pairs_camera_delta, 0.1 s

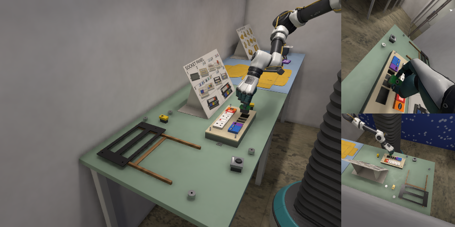R 354 -37 1041, -3 85 53, -61 40 -68, 10, tips 17 29 124, 17 62 125, 7 45 63, -11 43 56, -22 42 51. Base. Camera 599, -4 -87 -48

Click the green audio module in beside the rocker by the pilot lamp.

position x=-1 y=+4 z=+4 rotation rx=+0.4 ry=-0.9 rz=-0.4 grip=-10 thumb thumb_x=+2 thumb_y=+28 thumb_z=-11 index index_x=+3 index_y=-27 index_z=-12 middle middle_x=+0 middle_y=+0 middle_z=+0 ring ring_x=+0 ring_y=+0 ring_z=+0 little little_x=+0 little_y=+0 little_z=+0
